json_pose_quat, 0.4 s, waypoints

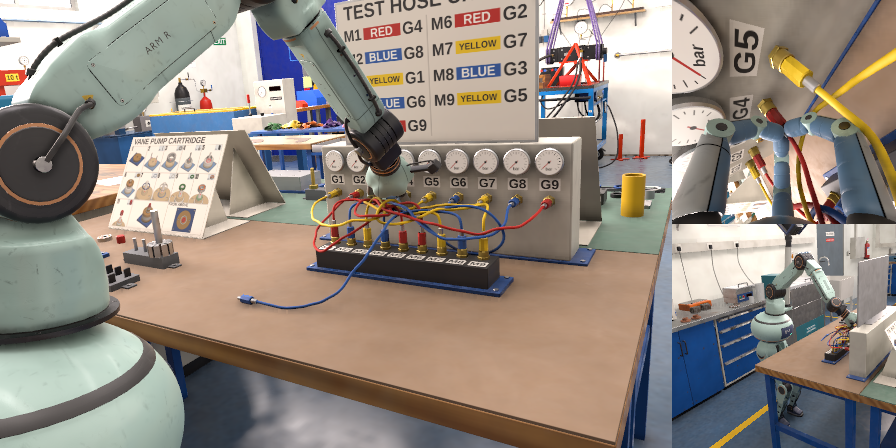R 698 -56 924, 72 25 -64, -69 19 -70, 3, tips 0 -9 130, 11 3 133, -8 1 134. Base. Camera -315 -592 1179, 80 55 -25, 55 -83 -9
{"arm": {"position": [0.698, -0.056, 0.924], "rotation": [0.386, -0.614, 0.667, -0.170], "gripper": 0.003, "thumb": [0.000, -0.009, 0.130], "index": [0.011, 0.003, 0.133], "middle": [-0.008, 0.001, 0.134]}, "base": [0.000, 0.000, 0.000]}

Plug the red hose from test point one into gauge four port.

{"arm": {"position": [0.701, -0.053, 0.922], "rotation": [0.387, -0.616, 0.665, -0.169], "gripper": 0.015, "thumb": [0.000, -0.018, 0.133], "index": [0.016, 0.009, 0.133], "middle": [-0.015, 0.008, 0.133]}}
